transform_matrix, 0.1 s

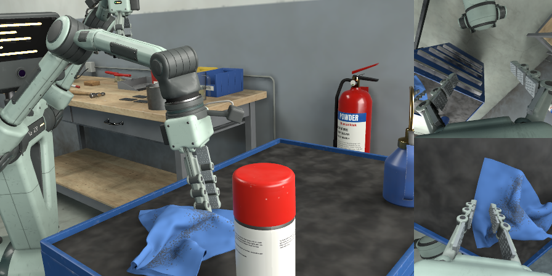R 590 -520 23, 16 -6 -98, -36 -93 0, 33. L 405 -36 245, 0 0 -100, 0 100 0, 116. Camera 576 -1196 331, 3 96 -27, 100 -4 -6
right matrix: 0.920 -0.357 0.163 0.590 -0.352 -0.934 -0.062 -0.520 0.174 0.000 -0.985 0.023; gripper: 0.033
left matrix: -1.000 0.000 0.000 0.405 0.000 1.000 -0.001 -0.036 0.000 -0.001 -1.000 0.245; gripper: 0.116

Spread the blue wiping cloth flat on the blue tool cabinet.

right matrix: 0.919 -0.358 0.164 0.589 -0.352 -0.934 -0.062 -0.520 0.176 -0.001 -0.984 0.020; gripper: 0.023
left matrix: -1.000 -0.001 -0.001 0.406 -0.001 1.000 -0.001 -0.036 0.001 -0.001 -1.000 0.245
